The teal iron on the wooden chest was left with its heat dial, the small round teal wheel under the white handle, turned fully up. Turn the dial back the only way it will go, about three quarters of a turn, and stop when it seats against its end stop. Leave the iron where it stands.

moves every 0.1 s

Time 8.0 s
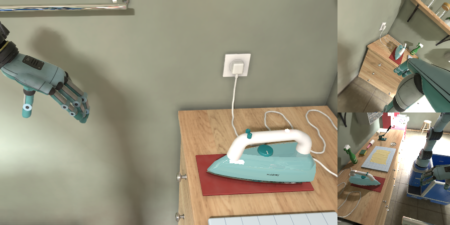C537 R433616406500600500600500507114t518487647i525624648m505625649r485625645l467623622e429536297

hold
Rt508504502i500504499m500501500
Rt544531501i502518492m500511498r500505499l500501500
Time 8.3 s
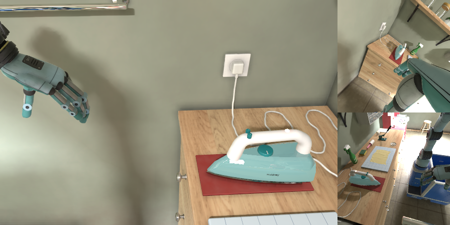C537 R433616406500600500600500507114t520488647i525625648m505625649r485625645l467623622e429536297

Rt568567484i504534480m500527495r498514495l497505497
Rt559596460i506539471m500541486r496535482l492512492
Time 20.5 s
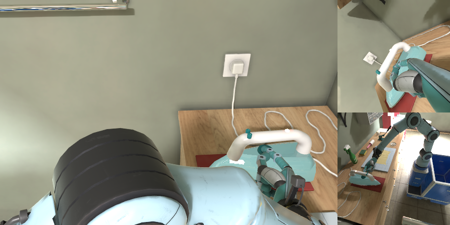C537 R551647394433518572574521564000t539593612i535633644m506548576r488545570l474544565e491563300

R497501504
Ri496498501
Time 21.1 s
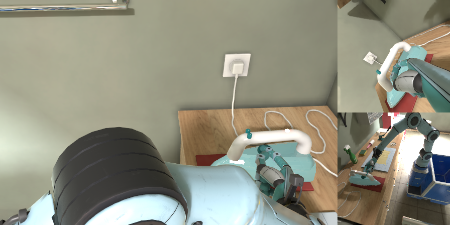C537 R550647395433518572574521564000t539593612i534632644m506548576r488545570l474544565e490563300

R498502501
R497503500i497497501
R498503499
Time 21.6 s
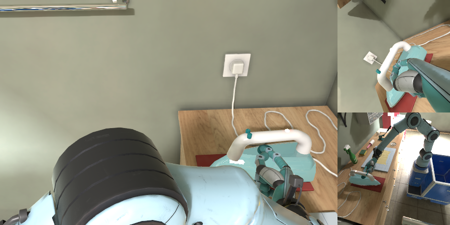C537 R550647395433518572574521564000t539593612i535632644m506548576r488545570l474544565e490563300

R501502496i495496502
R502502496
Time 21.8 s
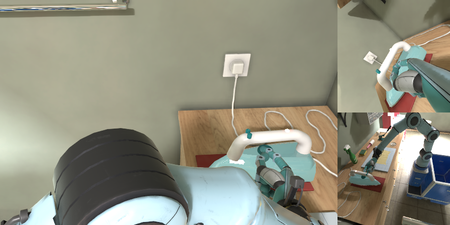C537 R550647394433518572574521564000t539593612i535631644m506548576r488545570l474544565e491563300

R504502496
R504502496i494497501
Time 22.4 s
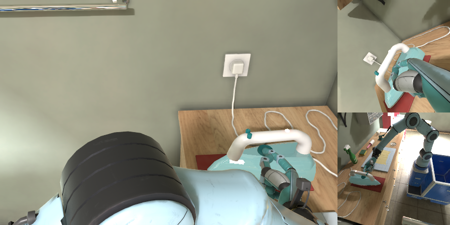C537 R553647393432518571574521564000t539593612i534627646m506548576r488545570l474544565e492564300

R506501500i495502500
R506502501i495504499
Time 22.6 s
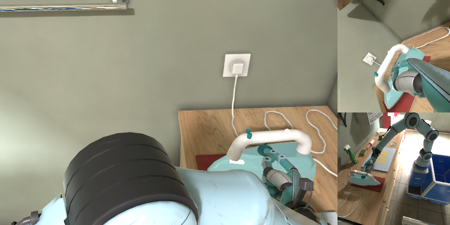C537 R554647393432518571574521564000t539593612i534626646m506548576r488545570l474544565e493564300

R506502502
R505502503
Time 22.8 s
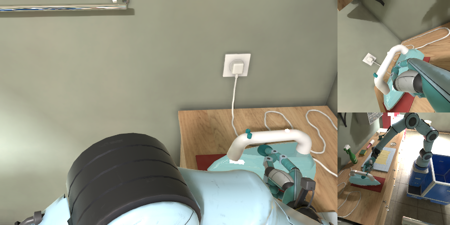C537 R555647393432518571574521564000t539593612i533627646m506548576r488545570l474544565e494564300

R505503503i496505498
R504503504i496506498
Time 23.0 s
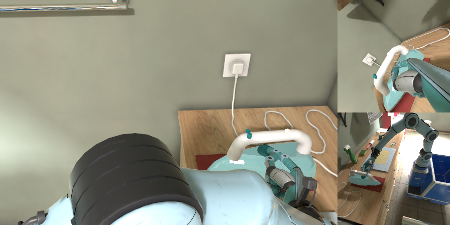C537 R556647394432518571574521564000t539593612i534627646m506548576r488545570l474544565e494565300

R504503504i496506498
R503503504i496507497
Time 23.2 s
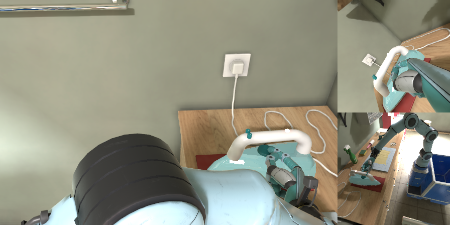C537 R556647394432518571574521564000t539593612i534629645m506548576r488545570l474544565e495565300

R502503503
Ri496507497
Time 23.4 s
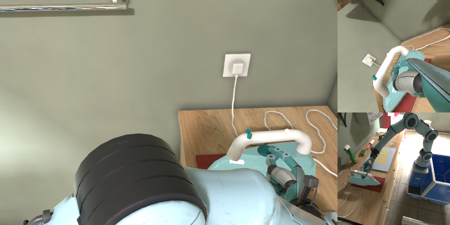C537 R557647395432518571573521565000t539593612i534629645m506548576r488545570l474544565e495565301

R501502501
hold
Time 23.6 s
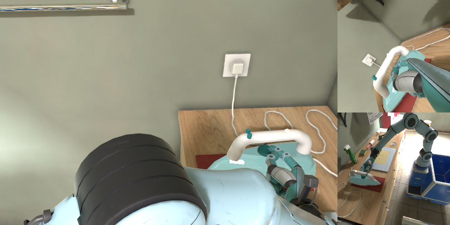C537 R557647395432518571573521565000t539593612i534630645m506548576r488545570l474544565e495565301

Ri496506498
Ri496506498
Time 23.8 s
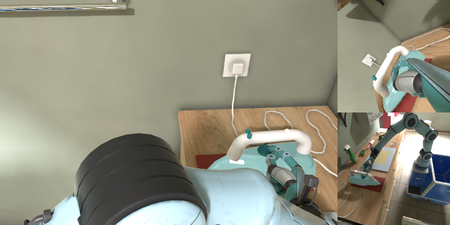C537 R557647395432518571573521565000t539593612i534631644m506548576r488545570l474544565e495565301

hold
hold
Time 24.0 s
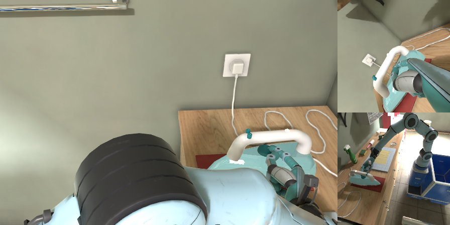C537 R557647395432518571573521565000t539593612i534631644m506548576r488545570l474544565e495565301

R501503501
R501503503
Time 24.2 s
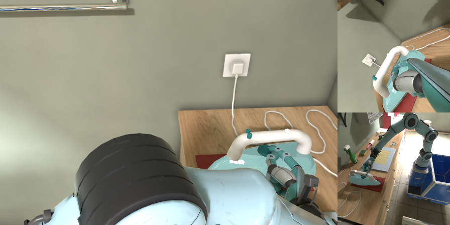C537 R557647395432518571573521565000t539593612i534631644m506548576r488545570l474544565e495565301

R501503504
R501502505
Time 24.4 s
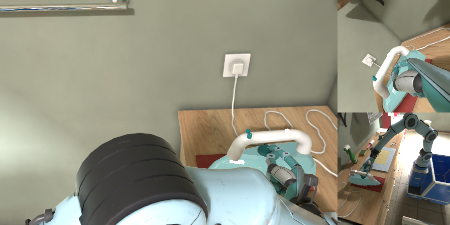C537 R557647396432518571574521565000t539593612i534631644m506548576r488545570l474544565e495565301

R501502505
R501502505
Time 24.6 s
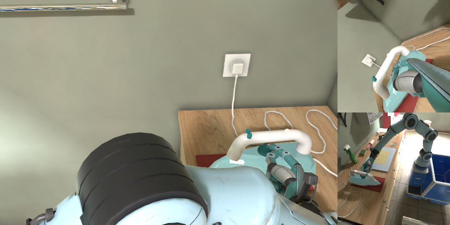C537 R557647397432518571574521564000t539593612i534631644m506548576r488545570l474544565e495566302

R500502505
R499503505
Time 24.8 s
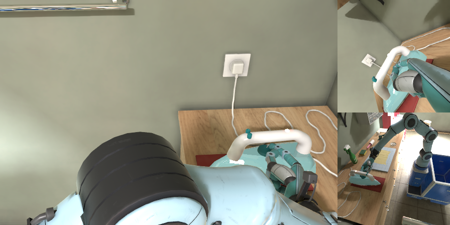C537 R557647397432518571574521564000t539593612i534631644m506548576r488545570l474544565e495566302

R498503506i496504498
R497503506
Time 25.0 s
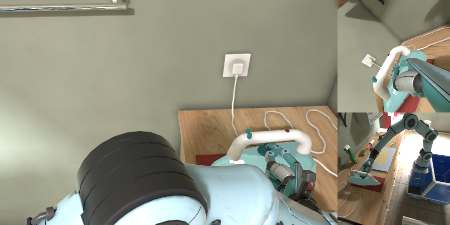C537 R557647398433518572574521564000t539593612i534631644m506548576r488545570l474544565e495566302

R496503506
R495502505
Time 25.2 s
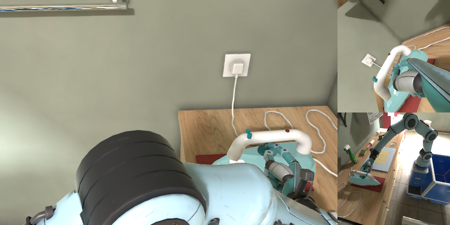C537 R556647399433518572574521564000t539593612i534631644m506548576r488545570l474544565e495566303

R495502505
R495502504
